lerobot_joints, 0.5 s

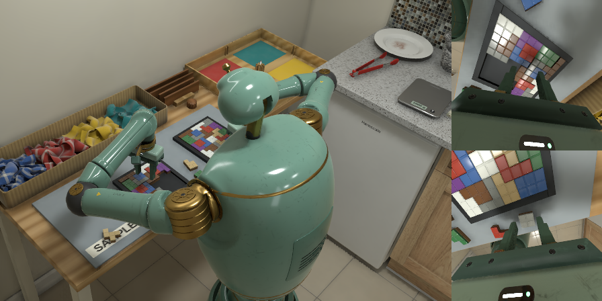R joints 90 72 -86 141 -133 106 41, 349 -271 47, -1 0 -100, -9 -100 0, 40. L joints 83 26 -71 111 126 -134 -121, 454 80 72, 0 0 -100, 95 32 0, 42. Torso joints 224. Base. Camera -439 812 1215, 46 -59 -67, -73 -67 9
{"right_j1.pos": 89.6, "right_j2.pos": 72.4, "right_j3.pos": -86.5, "right_j4.pos": 141.5, "right_j5.pos": -133.0, "right_j6.pos": 105.5, "right_j7.pos": 40.8, "right_grip.pos": 36, "left_j1.pos": 82.9, "left_j2.pos": 25.5, "left_j3.pos": -70.7, "left_j4.pos": 111.2, "left_j5.pos": 125.6, "left_j6.pos": -133.8, "left_j7.pos": -120.9, "left_grip.pos": 38, "t1.pos": 224.1, "forward.pos": 0.0, "left.pos": 0.0, "turn_left.pos": 0.0}

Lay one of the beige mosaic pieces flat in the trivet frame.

{"right_j1.pos": 89.6, "right_j2.pos": 72.4, "right_j3.pos": -86.5, "right_j4.pos": 141.5, "right_j5.pos": -133.0, "right_j6.pos": 105.5, "right_j7.pos": 40.8, "right_grip.pos": 36, "left_j1.pos": 84.4, "left_j2.pos": 32.7, "left_j3.pos": -72.7, "left_j4.pos": 117.5, "left_j5.pos": 125.6, "left_j6.pos": -129.2, "left_j7.pos": -102.4, "left_grip.pos": 38, "t1.pos": 224.2, "forward.pos": 0.2, "left.pos": 0.2, "turn_left.pos": 0.0}
